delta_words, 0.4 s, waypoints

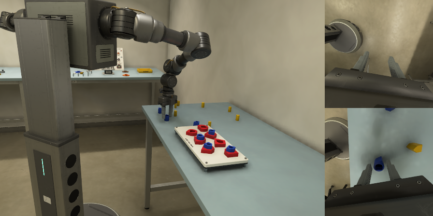R 48 476 1322, 0 100 0, 76 0 65, 41. L -699 352 1588, 0 100 0, -12 0 99, 56. Base. Camera 1357, 1 31 95, 100 -4 0

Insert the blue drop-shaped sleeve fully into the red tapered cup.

R up 4 close 18 L right 0 B500500500
